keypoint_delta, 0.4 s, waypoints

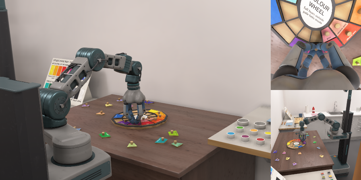R -31 621 1855, 0 100 0, 54 0 -84, 8, tips 0 -13 157, 14 0 157, 0 15 157, -13 0 157. Base. Camera 1508, -1 25 97, 100 5 0

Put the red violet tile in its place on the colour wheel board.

R500491500489500518511500484t500488500i511500500m500512500r487500500 B500500500
